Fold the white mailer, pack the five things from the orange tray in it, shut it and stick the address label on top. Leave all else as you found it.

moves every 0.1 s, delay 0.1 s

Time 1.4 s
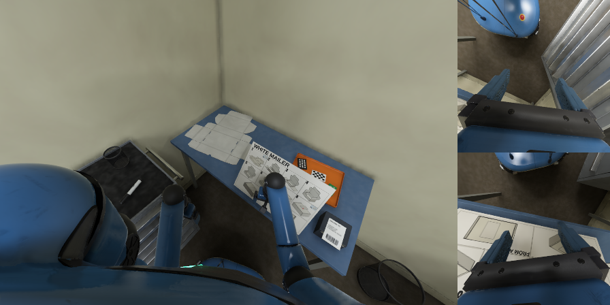C550 R552701326500600500405500530094e559656247 L458691307500600500405500531094e458655231

hold
R500497500 L500497500
R500491500e500492500 L500491500e500492500
R500484500e500483500 L500484500e500483500
R500478500e500479500 L500478500e500479500
R500475499e500479501 L500475499e500480501
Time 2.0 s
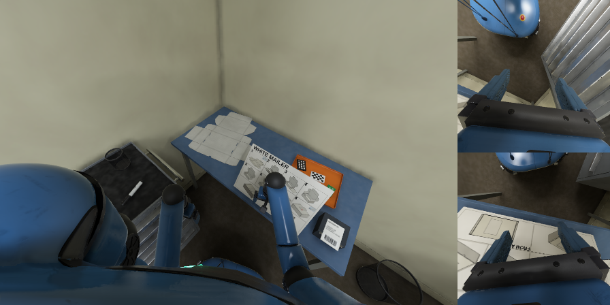C550 R552700326500600500405500530094e559657247 L458691307500600500405500531094e458656231

R500476499e500480501 L500476500e500480501
R500479500e500480500 L500479500e500480501
R500481500e500480500 L500481500e500480500
R500481500e500480500 L500481500e500480500
R500481500e500480500 L500481500e500480499
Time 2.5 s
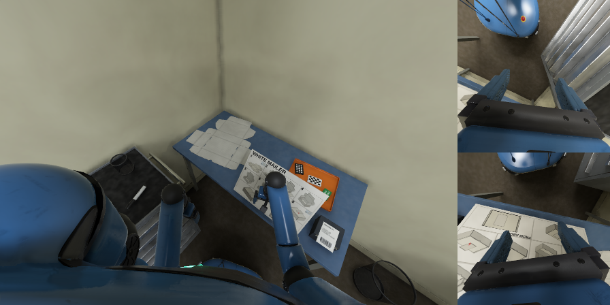C550 R552699325500600500405500530094e559657247 L458690307500600500405500531094e458657231

R500484500e500480500 L500484499e500479498
R500491500e500485499 L500491499e500484497
hold
hold
hold
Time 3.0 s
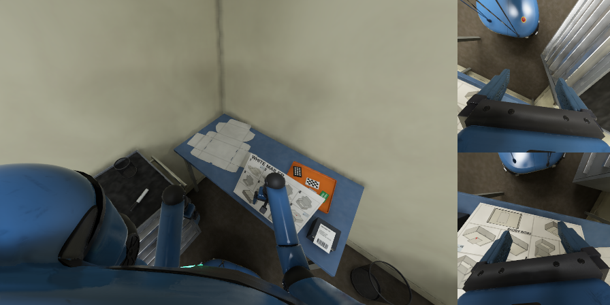C550 R552701326500600500405500530094e559656247 L458692307500600500405500531094e458655231

hold
R502495501502498502497 L503505497500500500488
R506489502504495504491 L507512493500500500465
R510484504507493506500 L511520488
R512480505509491508485 L514525484500500500460
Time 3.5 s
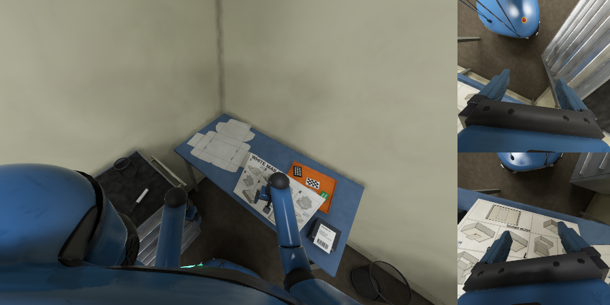C550 R554698326496600504403495525094e560656246 L461696305500600500405500531086e457655228

R514477505509490509500 L515526483500500500460
R514477505509489509493 L515527484500500500460
R513478506510489509500 L515527484500500499462
R513479507510490510494 L514526485501500499464
R513478507509490510500 L511521488
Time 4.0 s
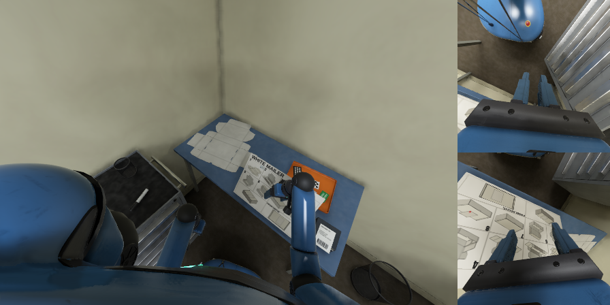C550 R561685330476595520403475503066e563657244 L469711296500600500405500531014e449651220

R513478507509490509494 L508514491500500500500
R514478507510490509500 L505507495
R514479507509490509496
R513481508509489509500
R513483511509489509500
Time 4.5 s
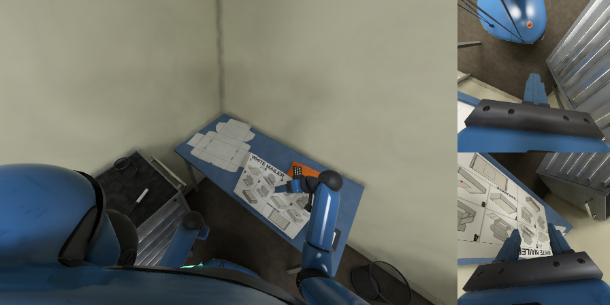C550 R568673334454584529411459478056e569656247 L472716293500600500405500531000e444650219

R513488515509490509500
R513492518510490509497
R513493519510490509500
R513493520509490510500
R514493519509490510500
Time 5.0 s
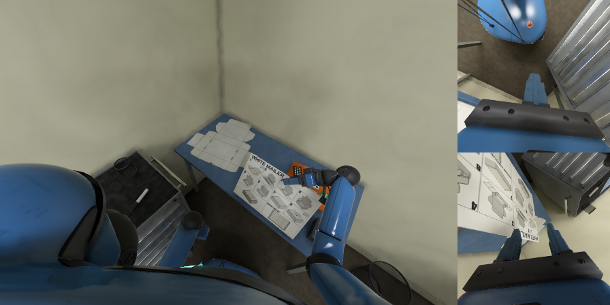C550 R576668343434568532427451452053e577652255 L472716293500600500405500531000e444650219

R515493519509490508497
R515496521507491505500
R515500522503493503500
R513507520499494499500
R510513517496496495500
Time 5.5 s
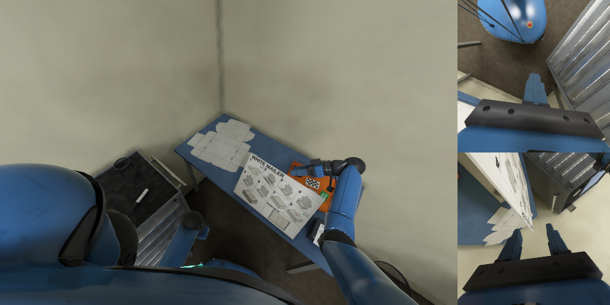C550 R584666355421556526443450435050e588642269 L472716293500600500405500531000e444650219

R503514509496497495500
R498511502497498496500
R498506499
hold
hold
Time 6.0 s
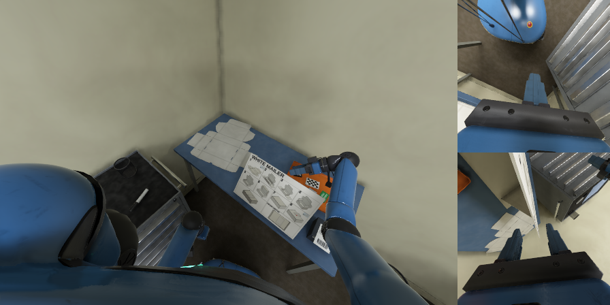C550 R585672358424562519442450435050e590636276 L472716293500600500405500531000e444650219

hold
R497504500499499498496 L500500500
R493508499497497496490
R490511498496496496500
R489513498496496495484
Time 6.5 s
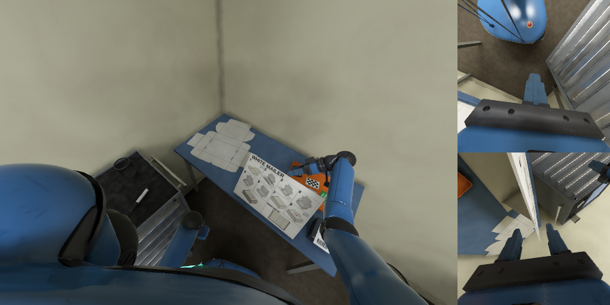C550 R583674357426565516442450435050e589636277 L472716293500600500405500531000e443650219

R489515498495496494500
R489514498495497495496
R491512499496497496500
R492510499497497496500
hold
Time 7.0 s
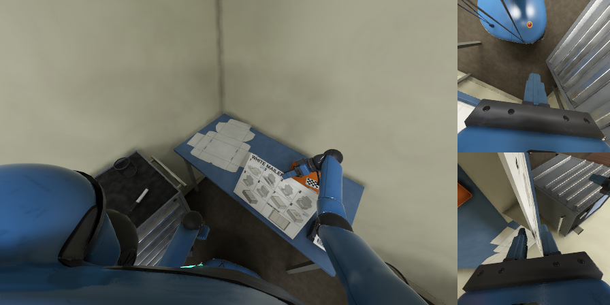C550 R577682357431573505442450435030e586635280 L472716292500600500405500531000e444649219

R499501499
hold
R500499500500500500470
R500499500
hold
hold
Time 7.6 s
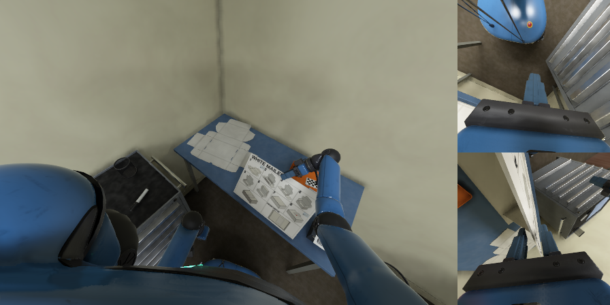C550 R576683357432574504442450435030e585635281 L472716293500600500405500531000e444649219

hold
hold
hold
hold
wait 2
R499494501
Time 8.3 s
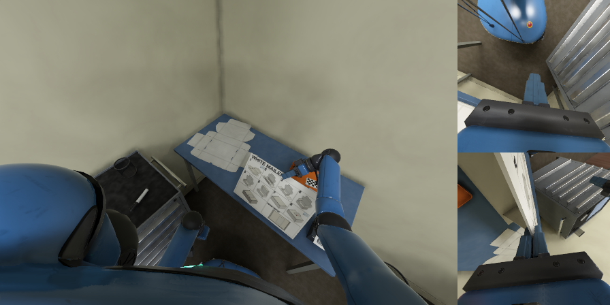C550 R576683356432574504442450435007e585635280 L472716292500600500405500531000e444649219

R497487502
R497484502
R498485501
R499491501
hold
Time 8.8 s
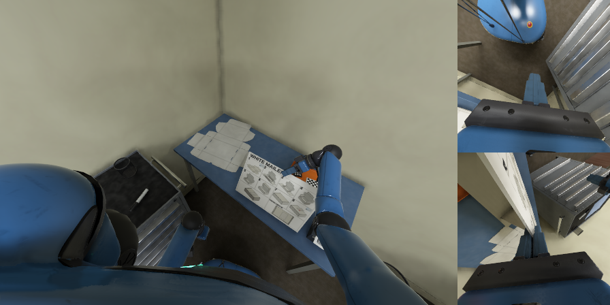C550 R575677357433574504442451435007e584635281 L472716292500600500405500531000e444649219

R500498500
hold
R500498500
R497497504500501500500
R494495511501503500500
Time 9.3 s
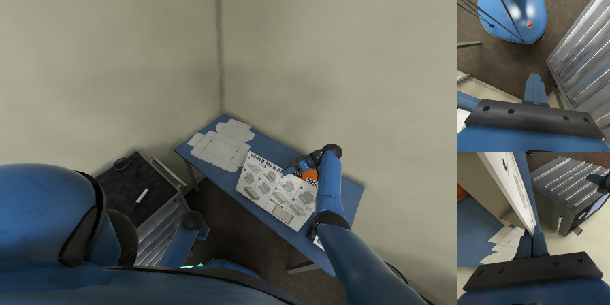C550 R575676358433574504442451435007e584634281 L472716292500600500405500531000e444649218

R491492520502505499500
R488489528502506498500
R485485534503507497500
R484481537503509496500
R483477537503509496500
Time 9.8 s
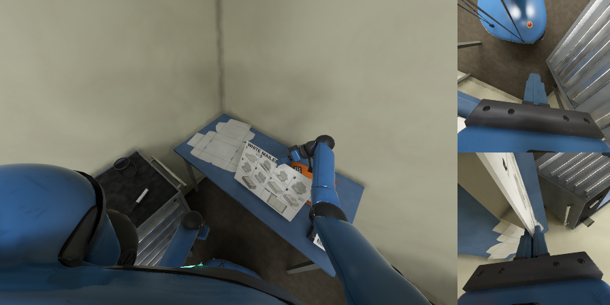C550 R569671372437576515433456441007e582630286 L472716292500600500405500531000e444649218

R483475535503508497500
R483472533503508498500
R484470532503508497500
R484467530502507497500
R484465527502507498500
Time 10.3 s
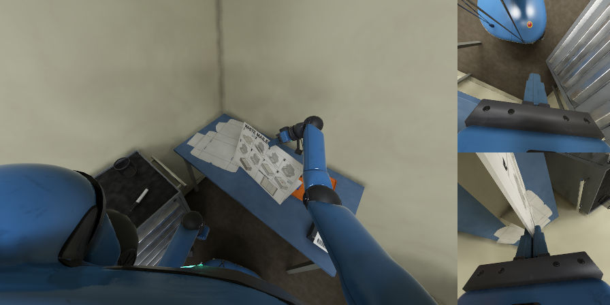C550 R560656392446579528421464450007e576620296 L472716292500600500405500531000e444649219

R485463524502507498500
R486461523502506498500
R487460520501505498500
R489462517501504498500
R490464515501503498500
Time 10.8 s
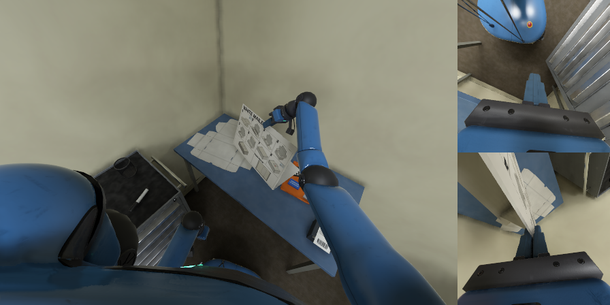C550 R552636405453581536415468459007e571606305 L472716292500600500405500531000e444649218

R491465513501503499500
R492468511501503499500
R493472508501502499500
R495479505501502500500
R498487503
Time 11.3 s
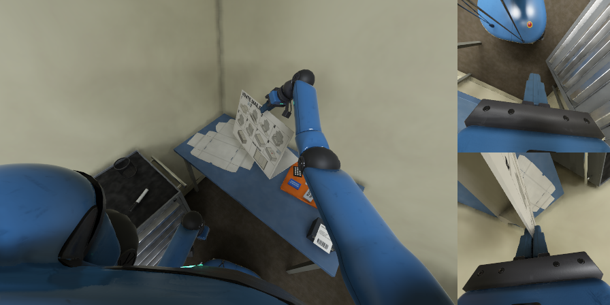C550 R547619411457581539412471463007e567592311 L472716292500600500405500531000e444649218

R499494501
R500497500
hold
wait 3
R500498499
hold
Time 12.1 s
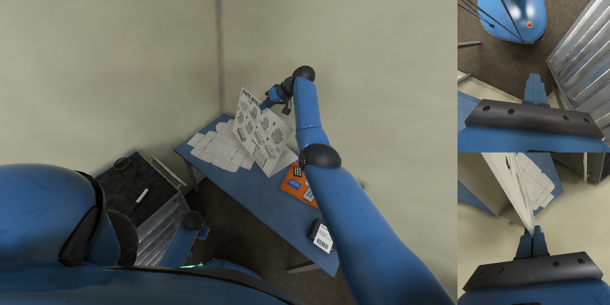C550 R547617412457581540412471463007e567590312 L472716292500600500405500531000e444649218

R500498499
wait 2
B500500501
B501502508
B504506521
B506510535
B507514547
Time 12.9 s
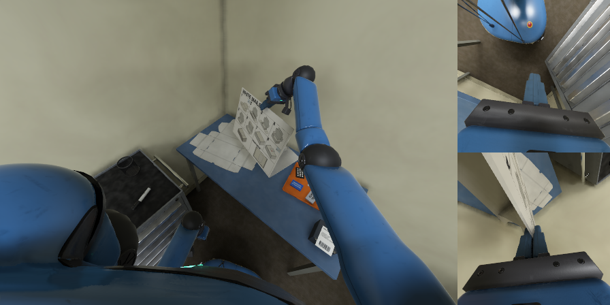C550 R547616412456581540412471463007e566590313 L471716293499600500405499531000e442650219

B509517558
R495499501 B510519565
B511520569
B510520570
B510518566
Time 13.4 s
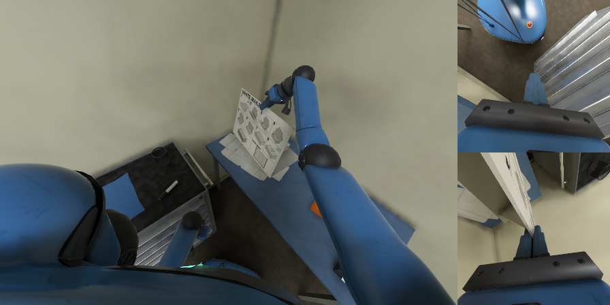C550 R547617412457581539412471463007e567590311 L472716292500600500405500531000e444649218

B509517560
B508515552
B506511541
B504507527
R503498497500500500500 B502504512
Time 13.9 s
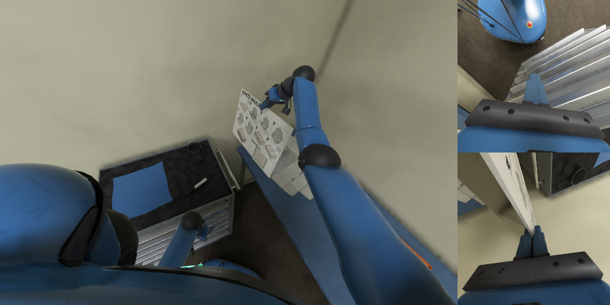C550 R547617412457581539412471463007e568590311 L472717292500600500405500531000e445649218

hold
hold
hold
hold
hold
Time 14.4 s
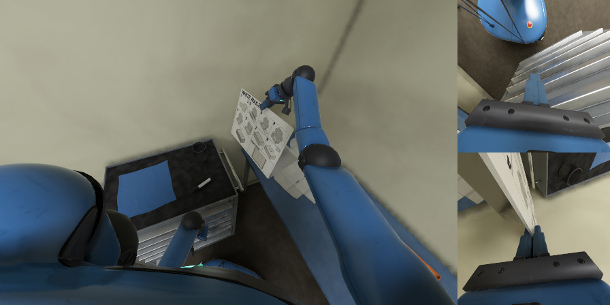C550 R547617412457581540412471463007e566590312 L472716293500600500405499531000e443650219

hold
hold
hold
hold
R496496496
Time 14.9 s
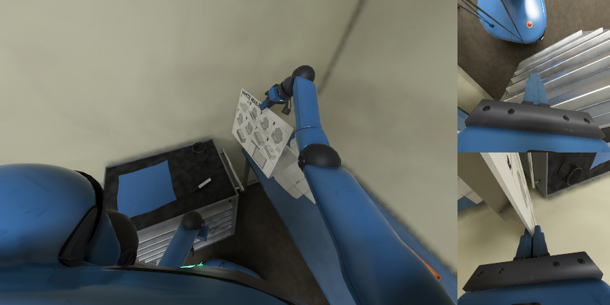C550 R547617412457581539412471463007e567590311 L472716292500600500405500531000e444649218

R489492493
R480488489501500501500
R472484486501501502500
R466482483
R463481481500500502500
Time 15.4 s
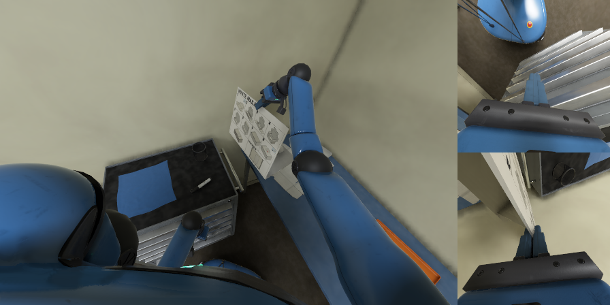C550 R539612408456580541412470464007e563596310 L472716292500600500405500531000e444649218

R461482480501501502500
R458484481501501502500
R456488481
R456492480501501502500
R455494480
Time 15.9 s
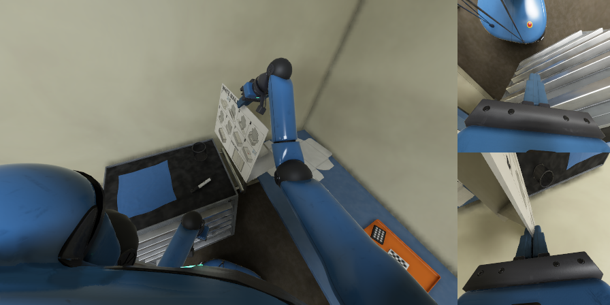C550 R516604397455579542412468465007e550603307 L472716292500600500405500531000e444649219

R454496480
R454497480501500501500
R454499479501500502500
R454499480501500502500
R454499482501501501500
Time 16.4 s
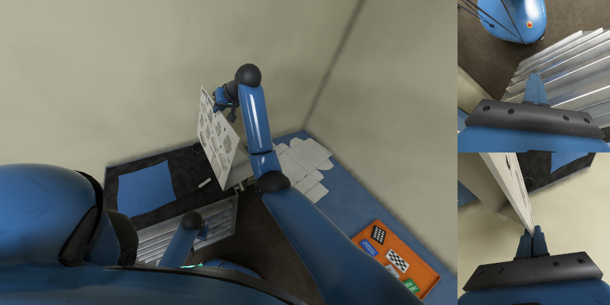C550 R490602386453577544412467465007e536608301 L472716292500600500405500531000e444649219

R454499482500501501500
R453500481
R453502482500501502500
R454506484500501503500
R455510485499501503500
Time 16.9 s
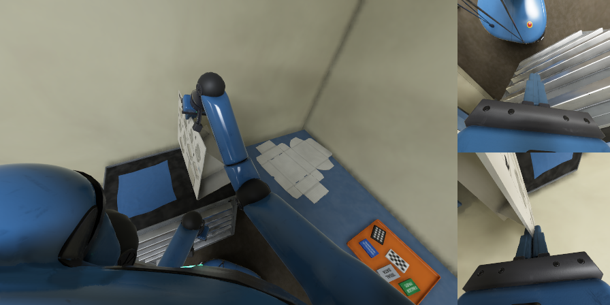C550 R464603376453575546412465467007e522609295 L472716292500600500405500531000e444649218

R456514486499501503500
R465513489499501503500
R483507494
hold
hold
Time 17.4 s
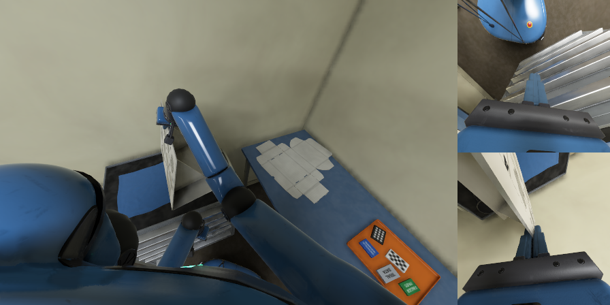C550 R444609371450574546413461469007e513609289 L472716292500600500405500531000e444649219

R502499500
hold
B500500501
B500500511
B500500529
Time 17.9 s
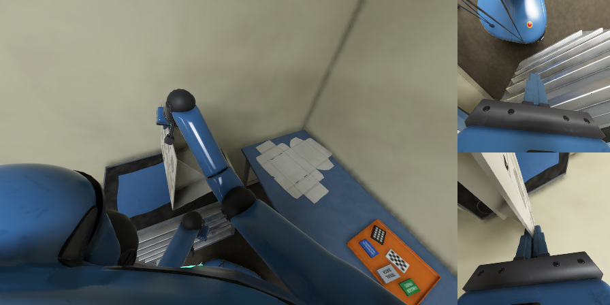C550 R444609371450574545413460469007e513609289 L472716292500600500405500531000e444649218

B500500542
B500500546
B500500540
B500500524
hold
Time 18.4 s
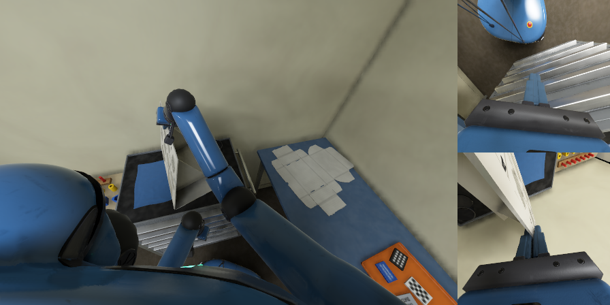C550 R444610371450574545413461469007e513609289 L472716292500600500405500531000e444649218

hold
hold
hold
hold
hold
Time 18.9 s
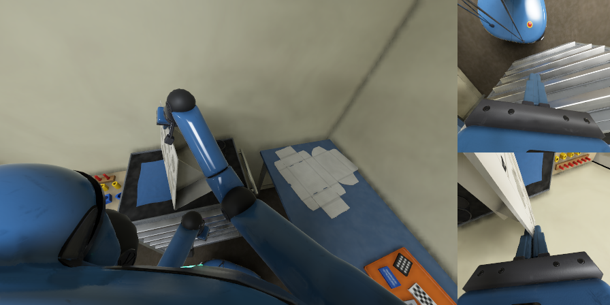C550 R444609371450574545414460469007e512609289 L472716292500600500405500531000e443649218

hold
hold
hold
hold
R501502501500501501500
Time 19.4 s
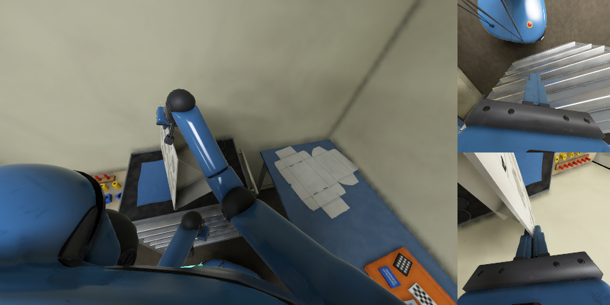C550 R444609371450574545413461469007e513609289 L472716292500600500405500531000e444649219

R500507503499503502500
R500516506499506504500
R500523508499508505500
R500527507498507506500
R500529506498506507500
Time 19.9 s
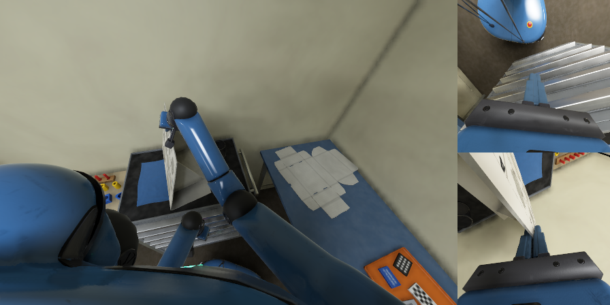C550 R444617373450572549413456477007e515613288 L472716292500600500405500531000e444649219

R500530504499505507500
R499528502499503506500
R499523501499502505500
R500520500499501504500
R501517500499500503500
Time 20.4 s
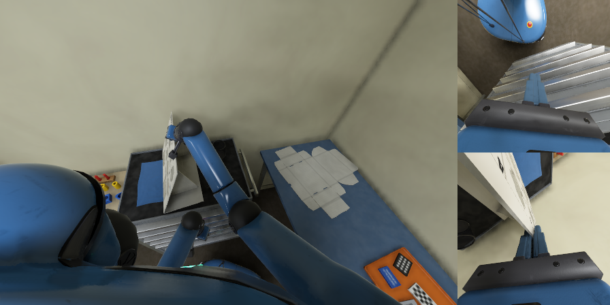C550 R443633376446567551418445485007e518621284 L472716292500600500405500531000e444649218

R502515500499500503500
R502511500
R503510499499500501500
R503508500499500501500
R502507500499500502500
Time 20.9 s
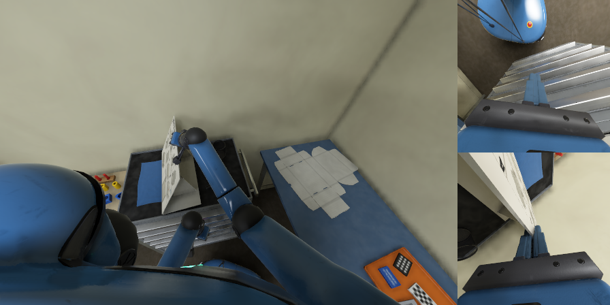C550 R444641376443565550420441486007e521624283 L472716292500600500405500531000e444649219

R502507500
R502507500
hold
hold
hold
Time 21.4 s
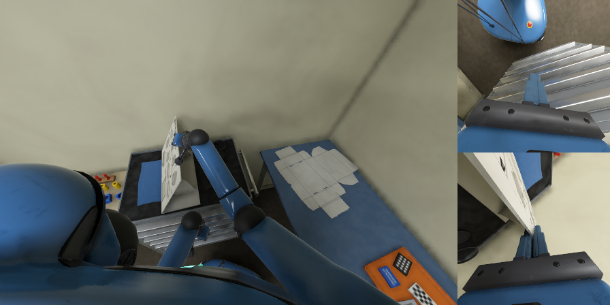C550 R445642377442564550422439486007e522625283 L472716293500600500405500531000e444650219

hold
R501506499500500499516
R501503500500500500539
R501501500
R502498500
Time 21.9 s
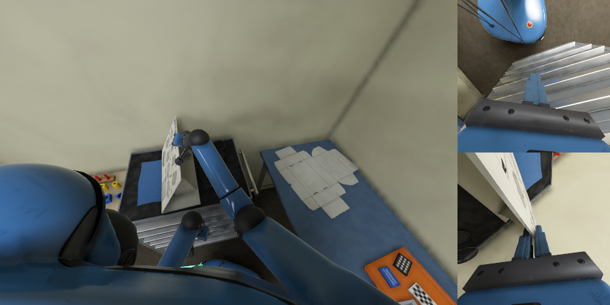C550 R445642376441564550422439486018e522625283 L472716293500600500405500531000e444649219

R504492499
R507489497
R512484494
R518479493500500499500
R526477492499501497500
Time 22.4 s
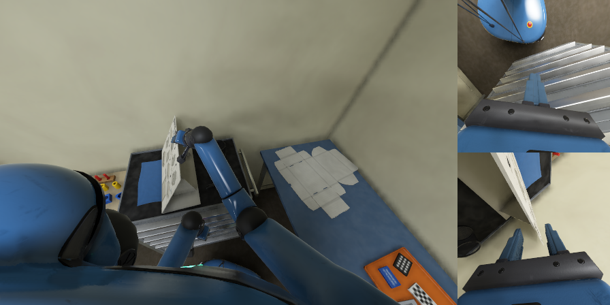C550 R450636375442564551422439486046e523627282 L472716293500600500405500531000e444649219

R533479490497501496500
R538487488497501494503
R540496486497502493491
R540509482496502493500
R538520479496502493485
